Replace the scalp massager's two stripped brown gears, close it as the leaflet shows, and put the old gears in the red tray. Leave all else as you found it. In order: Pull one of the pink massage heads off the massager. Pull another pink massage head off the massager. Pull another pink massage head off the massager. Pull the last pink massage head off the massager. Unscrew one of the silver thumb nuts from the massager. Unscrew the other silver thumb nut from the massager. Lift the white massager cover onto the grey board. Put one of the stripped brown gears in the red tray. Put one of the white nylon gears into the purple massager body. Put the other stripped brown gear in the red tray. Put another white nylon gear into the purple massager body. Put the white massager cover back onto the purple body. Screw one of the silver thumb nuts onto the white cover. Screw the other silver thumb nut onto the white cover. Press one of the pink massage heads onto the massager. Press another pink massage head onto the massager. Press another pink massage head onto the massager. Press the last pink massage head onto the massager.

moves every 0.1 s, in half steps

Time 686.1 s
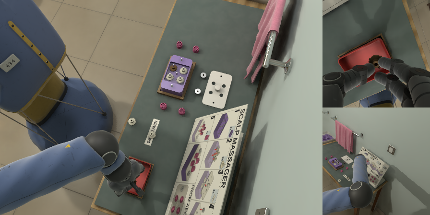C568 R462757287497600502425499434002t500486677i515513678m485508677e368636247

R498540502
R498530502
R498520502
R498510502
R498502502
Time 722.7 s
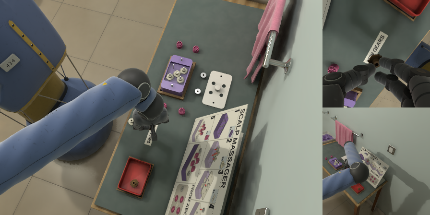C568 R480749337492598515401494488001t500487676i515514678m485508677e396637265

R477500431
R477500431
R474500430e458500468
R474500430
R475500432
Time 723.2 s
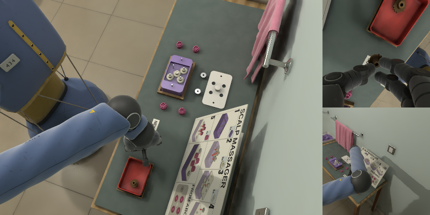C568 R473749316492598515401494488001t500487676i515514678m485508677e384637255

R477504431
R480514437
R482526445e474514477
R486538462
R491542479
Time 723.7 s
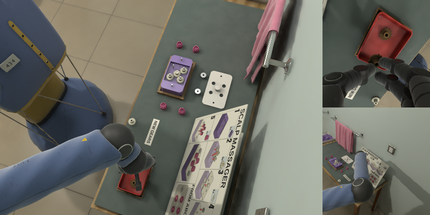C568 R468755301492598516401494488001t500487676i515514678m485508677e376640248

R496542491
R497536497
R498530498
R498522500
R498514500
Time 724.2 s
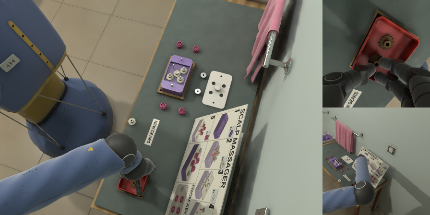C568 R467764298491598515401493488001t500487676i515514678m485508677e378646246

R498508500
hold
hold
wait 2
R498500502t500502499i500494498
Rt500501500i500498499
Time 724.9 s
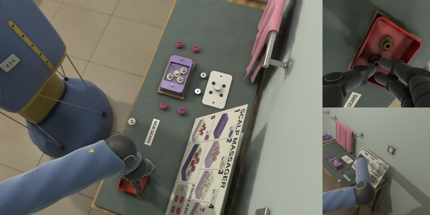C568 R467766298492599515401493488002t500487676i515514678m485508677e378647246

R498500502t500499500i500501500m500501500
Rt500498500i500502500m500503500
Rt500497500i500503500m500504500
Rt500496500i500504500m500505500
Rt500495500i500504500m500507501
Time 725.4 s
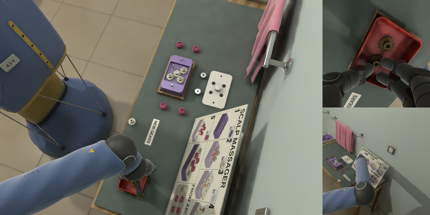C568 R467766298492599515401493488010t500483677i515518678m485512677e378647246

Ri500501500m500507501
hold
hold
R500492502
R500484502
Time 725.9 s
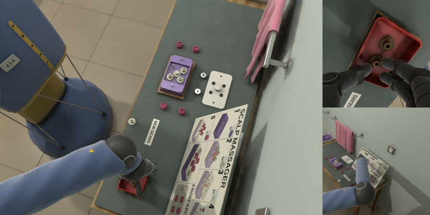C568 R467766298492599515401493488016t500480677i515519678m485518678e378647246

R500474502
R499464506e493482506
R498456519
R496456536
R491472553500500500500
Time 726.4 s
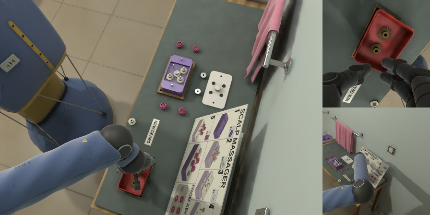C568 R467756303492599515401494488016t500480677i515519678m485518678e376642248

R488490566500502500500
R487500572500504500500
R487500572e521502510
R485500573502504502500
R486498575
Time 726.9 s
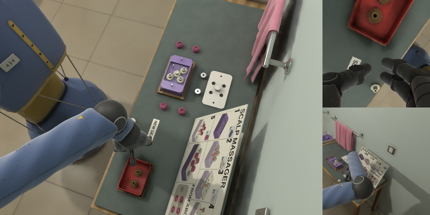C568 R463757321492598515401493491016t500480677i515519678m485518678e381641251

R486500575500504500500
R488500574500504500500e526500517
R487500572
R489500572502502500500
R489502570502504500500
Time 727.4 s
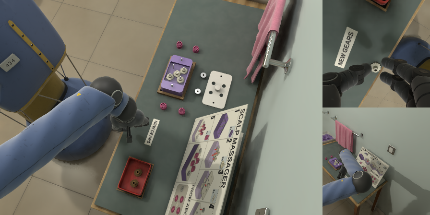C568 R461757339493599515400494494016t500480677i515519678m485518678e388641256

R489506564
R492512547500502500500
R494518530
R497518515
R499514506
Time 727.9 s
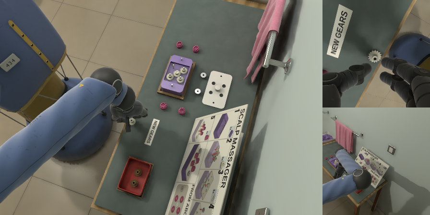C568 R459761349493599515400493495016t500480677i515519678m485518678e394644259

hold
hold
hold
hold
R500504502
R500508502
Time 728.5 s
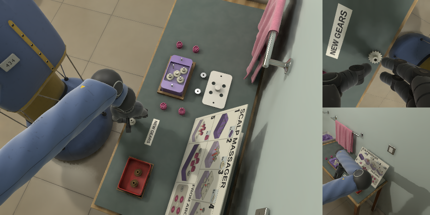C568 R459762349493599516400494495016t500480677i515519678m485518678e395645258

R499512504e504506501
R499512504
R498512502
R498512502
R500510502
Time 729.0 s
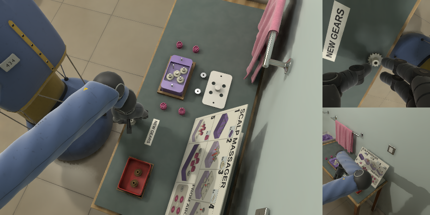C568 R459767349493598516400493495016t500480677i515519678m485518678e396647259

R500506502
R500504502
R498502502
hold
hold
Rt500505500i500495500m500496500
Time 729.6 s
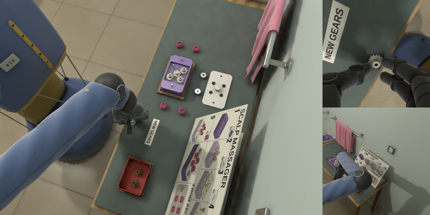C568 R459768349493599516400494495016t500480677i515518678m485518678e397648258

R498500502i500494500m500495500
Rt500505500i500494500
Rt500505500i500494500m500495500
Rt500500499i500499499m500495500
Rt500500499m500495500
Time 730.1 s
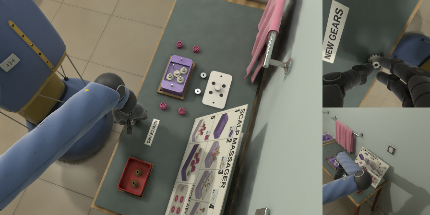C568 R459768349493599516400494495006t500485677i515514679m485511678e397648258

Rt500502499i500496498m500498500
R500498502t500505499i500494499m500499499
Rt500507498i500493498m500499498
Rm500499499
Ri500492497
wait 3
R498498502
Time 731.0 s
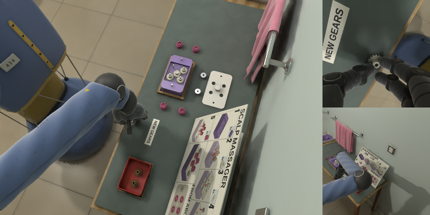C568 R459768349493599516400494495003t500486677i515515679m485508677e397648258

R498496502
hold
R500494502
R500492502
R498490502
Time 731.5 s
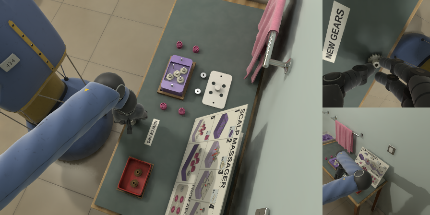C568 R459767349493598516400494495003t500486677i515515679m485508677e396647258

R498490502
R500488502
R500486502
R498484502
R498488502
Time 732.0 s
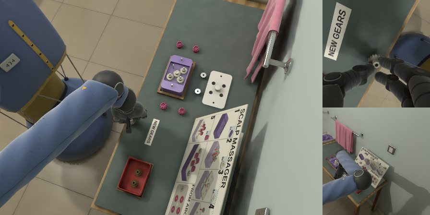C568 R459764349493599516400494495003t500486677i515515679m485508677e395646258

R500490502
hold
hold
hold
R501494504
R503490505
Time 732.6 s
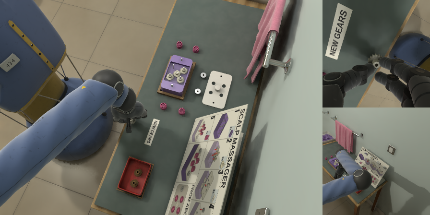C568 R459763349493598516400494495003t500486677i515515679m485508677e395645259

R508482508
R513476512
R517468513500498502500
R524462515e511478524
R532460524
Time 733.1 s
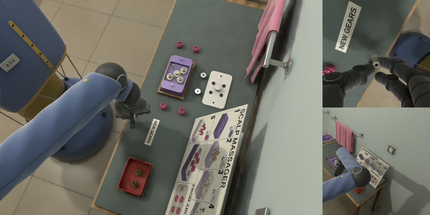C568 R463757351492598516400493495003t500486677i515515679m485508677e397641262

R536460533498500500500
R538470545498498502500
R538480553
R539488557
R538490559e542494552
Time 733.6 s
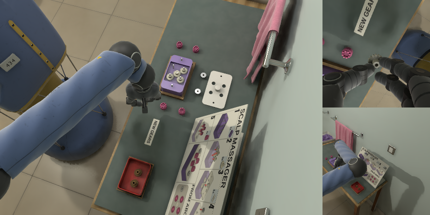C568 R474750362490598515401491494003t500486677i515515679m485508677e406638274

R538492559498498500500
R538492559
R538494559
R536494560500500502500
R538494559
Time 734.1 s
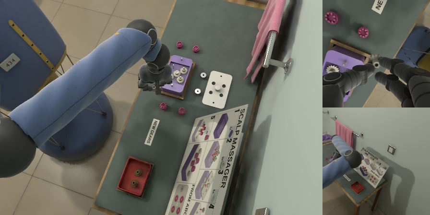C568 R483749376489598514401490493003t500486677i515515679m485508677e418637290

R538492559500498500500
R538492559500498500500
R538492559
R537496557e531502565
R537496555498498500500
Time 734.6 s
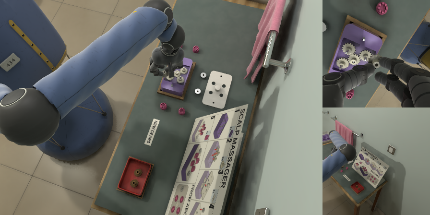C568 R493747391487598514401488492003t500486676i515515679m485508677e427637306

R532498550
R528502545500500500500
R522508534
R515510523500500500500
R509506514
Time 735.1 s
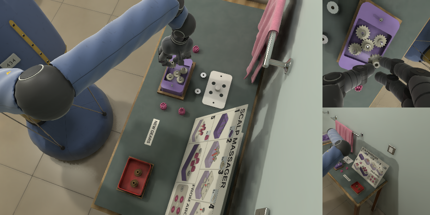C568 R501749403486598513401487491003t500486676i515515679m485508677e432639319

R505504511
hold
hold
hold
hold
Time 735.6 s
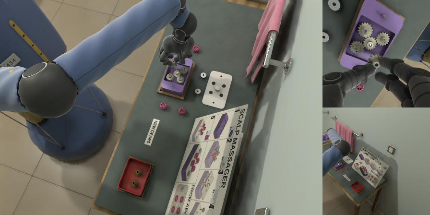C568 R502750404486598513401487491003t500486676i515515679m485508677e433639320

hold
R498500502
R499502504
R498504502
R498504502
R498504502
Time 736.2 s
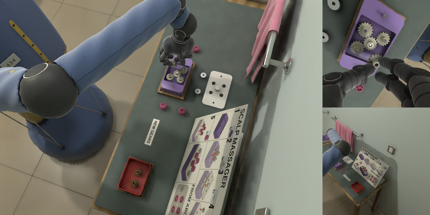C568 R502751404486598513401487491003t500486676i515515679m485508677e433640320

R498504502
R498504500
R498504500
R498504502
R498504502
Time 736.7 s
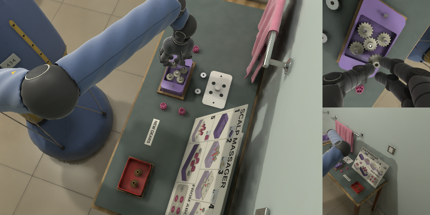C568 R502752404486598514401487491003t500486676i515515679m485508677e434641319

R498504502t500504499i500491497
R498504502
hold
hold
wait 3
R498502500
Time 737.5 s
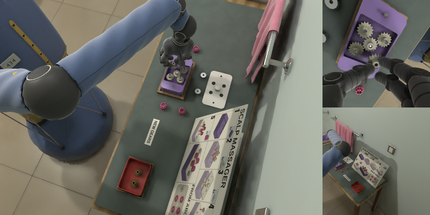C568 R502753404486598513401487491003t500486677i515514679m485508677e434642319

R498504500
R498504502
R498504502
R498504502
R498504500
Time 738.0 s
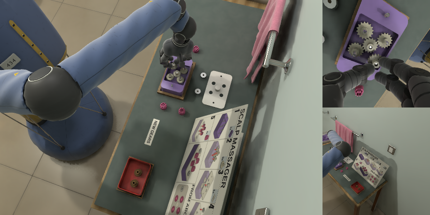C568 R502755404486598513401487491003t500486677i515514679m485508677e435643319

R498504502
R498504502
R498502502
R498502500
R498504500
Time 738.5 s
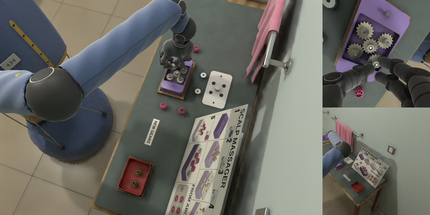C568 R502756404486598513401487491003t500486677i515514679m485508677e435643319

hold
R498500502
hold
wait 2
R500500502
R500502500
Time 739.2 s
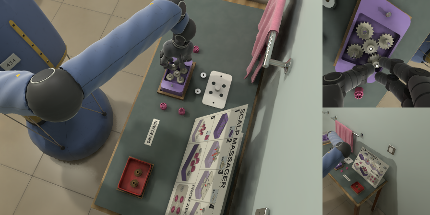C568 R502757404486598513401487491003t500486677i515514679m485508677e435644319

R498502500
R498502502
R498502502
hold
R498502500
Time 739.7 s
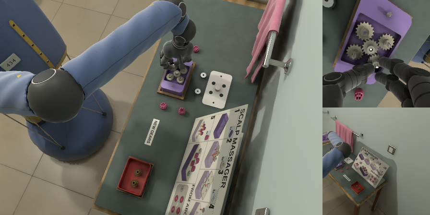C568 R502758404486598513401487491003t500486677i515514679m485508677e435645319

hold
hold
hold
Rt500502499i500496498
Rt500499500i500499500
Rt500498500i500502500m500502500
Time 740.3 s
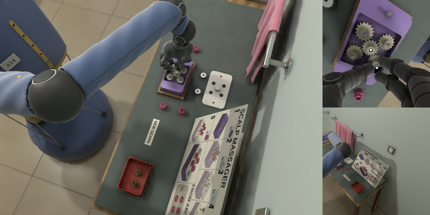C568 R502758404486598513401487491004t500484677i515514679m485508677e436645319

Rt500497500i500503500m500503500
Rt500496500i500504500m500505500
hold
Rt500497500
Rt500497500i500501500
hold
Rt500497501
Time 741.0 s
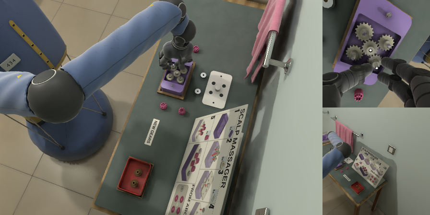C568 R502758404486598513401487491012t500481676i515519679m485513677e435645319

Rt500497501
hold
Rt500497501
Rt500496501
R501496504
R501494504t500496502
R501490504
R499484504
R499480504
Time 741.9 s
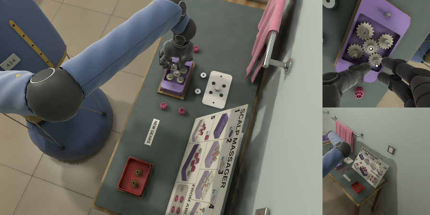C568 R502756404486598513401487491016t500478678i515519679m485513677e435644319

R498476502t500502499i500500499m500502500
R498472500t500504499i500499499m500503501
R498470500
R498478502t500502499m500502501
R498490502
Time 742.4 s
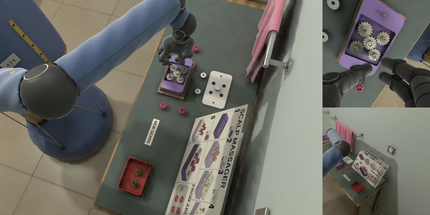C568 R502750404486598514401488491013t500481677i515518679m485516678e434640319

Ri500499499
hold
Ri500499500
R502496500t500493500i500507500m500508500
R505494497
R515490493500496498500i500506500
R526486490500492498500
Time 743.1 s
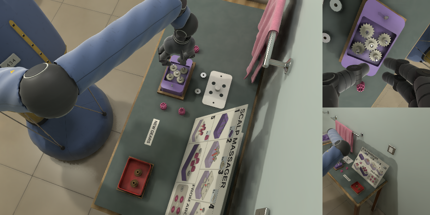C568 R503750404486598513401487491025t500476677i515523678m485523678e433640320

R538488486497484497500
R549492479496476493500
R556498475496472491500
R561500472496472491500e507488550
R561502472496470491500
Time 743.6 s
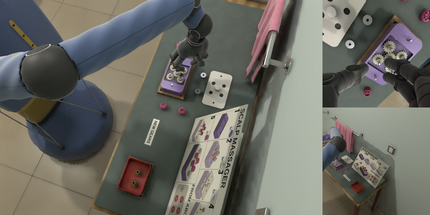C568 R517749397489599509405492470027t500475677i515524678m485524678e434636331

R560500473495468489500
R558504473495468489500
R560504473495470489500
R559508471495470489500
R557514471495470489500
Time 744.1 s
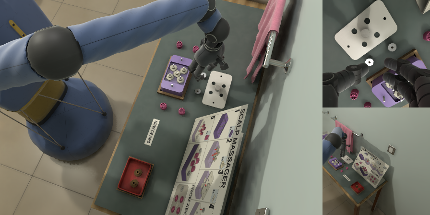C568 R533750389496600503417498444027t500475677i515524678m485524678e436636341

R555522472496474491500e520538518
R550528475496484493500e529554510
R538536479497492495500e529562500
R520538489
R505536497500500498500
